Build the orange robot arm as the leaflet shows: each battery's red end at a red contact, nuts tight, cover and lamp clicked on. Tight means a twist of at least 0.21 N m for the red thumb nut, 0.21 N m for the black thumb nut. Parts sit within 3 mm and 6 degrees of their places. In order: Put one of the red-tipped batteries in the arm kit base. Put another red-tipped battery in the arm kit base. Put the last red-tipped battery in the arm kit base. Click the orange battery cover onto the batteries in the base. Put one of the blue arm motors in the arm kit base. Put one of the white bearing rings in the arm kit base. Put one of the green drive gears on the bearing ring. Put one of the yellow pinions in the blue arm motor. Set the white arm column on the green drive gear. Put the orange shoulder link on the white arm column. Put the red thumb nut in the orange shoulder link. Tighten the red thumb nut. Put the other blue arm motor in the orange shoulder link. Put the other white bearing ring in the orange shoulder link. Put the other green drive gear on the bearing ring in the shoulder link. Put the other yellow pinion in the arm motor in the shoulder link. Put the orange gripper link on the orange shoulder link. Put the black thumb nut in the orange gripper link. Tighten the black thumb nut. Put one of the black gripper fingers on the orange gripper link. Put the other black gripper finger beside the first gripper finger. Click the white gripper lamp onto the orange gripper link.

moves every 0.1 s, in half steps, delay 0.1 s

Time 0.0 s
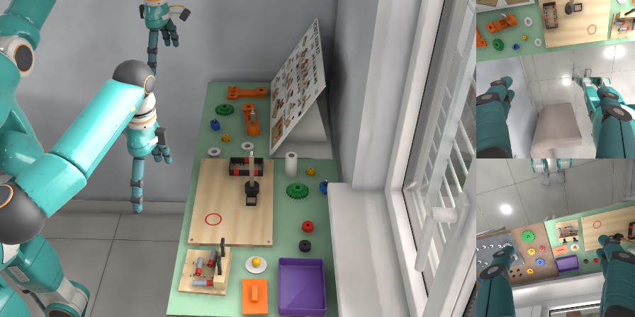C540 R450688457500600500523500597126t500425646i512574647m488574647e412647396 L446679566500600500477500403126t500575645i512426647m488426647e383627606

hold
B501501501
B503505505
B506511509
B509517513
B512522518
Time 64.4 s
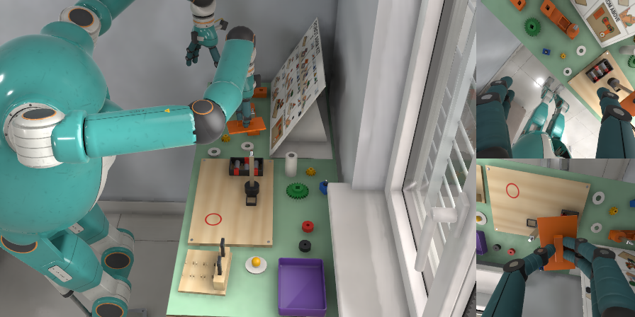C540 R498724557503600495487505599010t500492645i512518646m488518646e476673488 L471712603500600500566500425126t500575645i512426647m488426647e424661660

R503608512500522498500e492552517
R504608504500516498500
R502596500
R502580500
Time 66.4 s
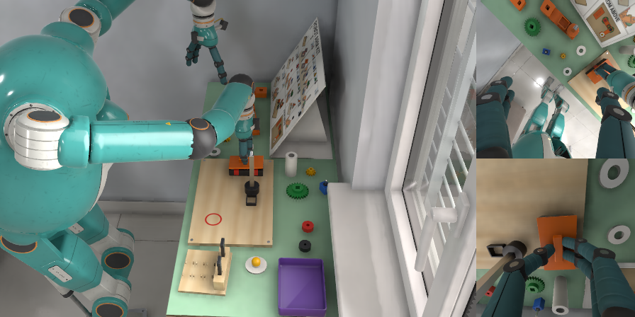C540 R497763562502600493507506600010t500491645i512517646m488518646e470694496 L471712603500600500566500425126t500575645i512426647m488426647e424662660

R502504496508500503500
R502504496506500503500
R502502498502500502500
R500504498
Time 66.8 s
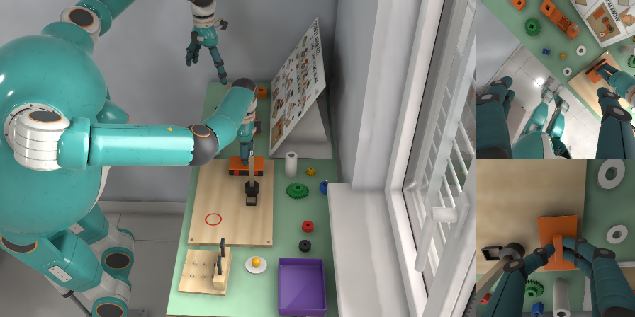C540 R497764562500600499506501600009t500491645i512517646m488518646e471695493 L471712603500600500566500425126t500575645i512426647m488426647e424662660

R500506498
hold
R500506498
hold
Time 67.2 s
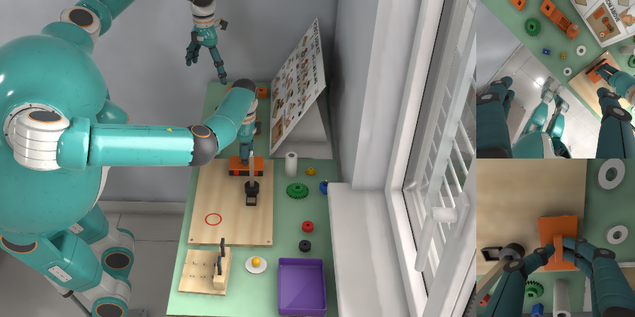C540 R497764561500600499506501600009t500491645i512518646m488518646e471695493 L470712603500600500566500425126t500575645i512426647m488426647e424662660

hold
R502504500t500504499i500496499m500496499 L503528510498524500500t500492500i500509500m500509500
R502502500t500499500i500499500m500499500 L506556521498548502500t500488500i500512500m500512500
Rt500498500i500501500m500501500 L505572525500566502500t500489500i500511500m500511500
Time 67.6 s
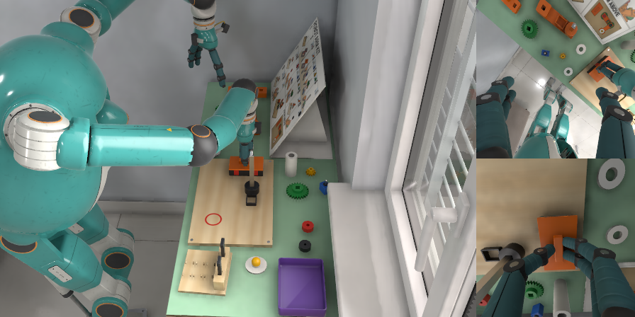C540 R497764561500600499506501600010t500491645i512518646m488518646e471695493 L471716604500600499556500417122t500571646i512431647m488431647e423662661

R502496500t500497500i500503500m500503500 L506574523500578502500t500491499i500511499m500511499
R502468498t500496500i500504500m500504500 L506572523500584502500t500493500i500511500m500511500
R503432494t500491500i500505500m500506500e515460488 L506568521500586502500t500494500i500511500m500511500
R500408484t500491500i500503500m500503500e519448472 L504564521500586502500t500494500i500512500m500512500
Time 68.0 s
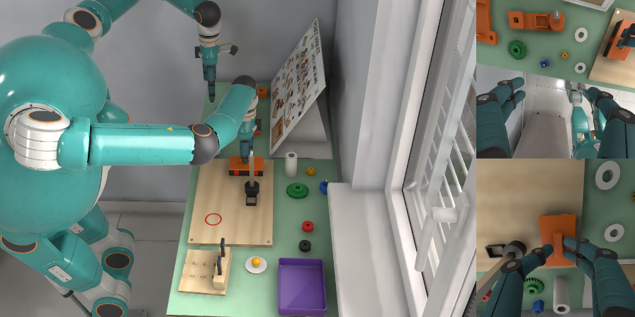C540 R498759561500600499506501600017t500487645i512521646m488521646e471694493 L472732609497600500501500400096t500559646i512446647m488446647e421668662

R493406469t500493500i500499500m500500501e519452458 L502560520502584502500t500493500i500512500m500512500
R486418442m500497500e519462432 L502564520502584502500t500492500i500512500m500512500
R483436418m500497500 L502568520502584502500t500492500i500512500m500512500
R480456403m500498500 L502566518502574502500t500491500i500512500m500512500
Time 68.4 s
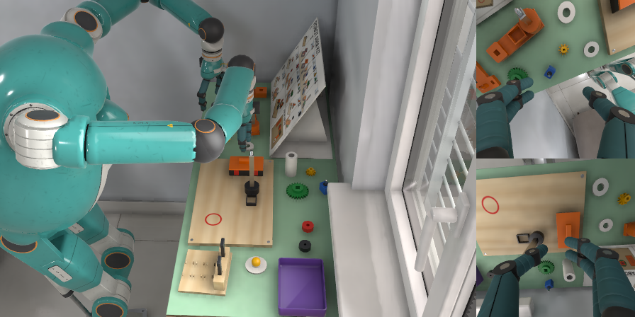C540 R496740552501600499506501600026t500479645i512521646m488522646e476684483 L473746614496600503442500419074t500551646i512459647m488459647e421674663

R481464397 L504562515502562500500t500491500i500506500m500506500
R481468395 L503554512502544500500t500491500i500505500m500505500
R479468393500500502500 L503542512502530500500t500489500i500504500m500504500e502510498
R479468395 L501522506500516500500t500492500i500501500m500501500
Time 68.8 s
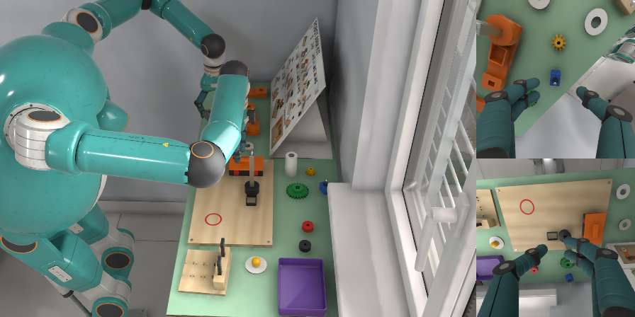C540 R492732530501600500506500600025t500479645i512521646m488521646e476681460 L473759617497600506414500449055t500540646i512468647m488468647e422680662

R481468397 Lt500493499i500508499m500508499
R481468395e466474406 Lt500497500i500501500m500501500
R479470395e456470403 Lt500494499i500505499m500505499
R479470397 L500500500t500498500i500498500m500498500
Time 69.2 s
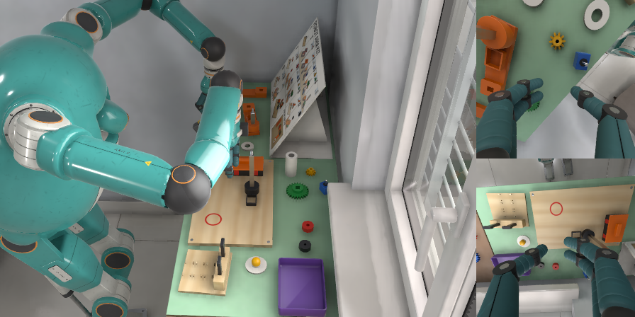C540 R488725507500600500506500600025t500479645i512521646m488521646e470676438 L473760618497600505412500453042t500532645i512473646m488473646e422680662

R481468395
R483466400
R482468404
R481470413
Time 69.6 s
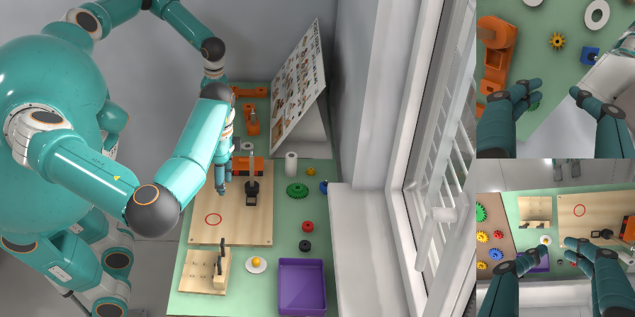C540 R484718485500600500506500600025t500479645i512521646m488521646e458670418 L473761618497600505412500453041t500530645i512471646m488471646e422680662

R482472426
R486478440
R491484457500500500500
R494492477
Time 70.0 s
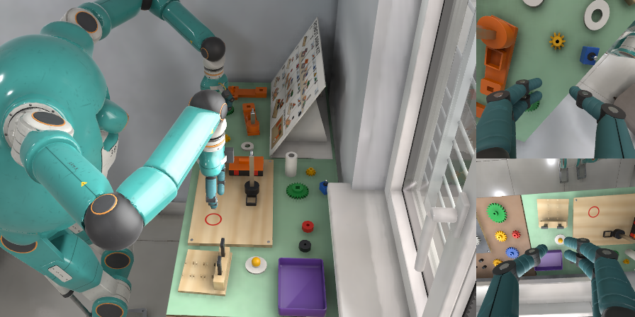C540 R480713470500600500506500600025t500479645i512521646m488521646e445664406 L473761618497600505412500453042t500530645i512471646m488471646e422680662

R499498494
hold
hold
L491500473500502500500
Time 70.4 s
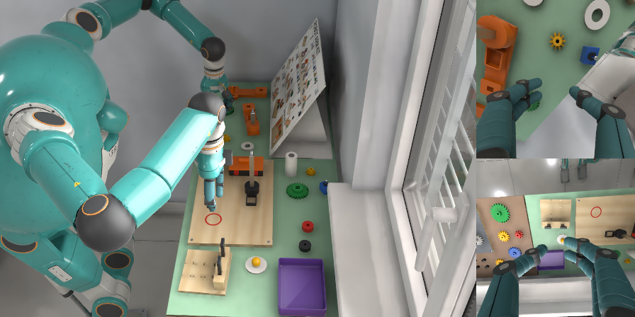C540 R480712468500600500506500600025t500479645i512521646m488521646e442663404 L473761618497600506412500453042t500530645i512471646m488471646e422680662

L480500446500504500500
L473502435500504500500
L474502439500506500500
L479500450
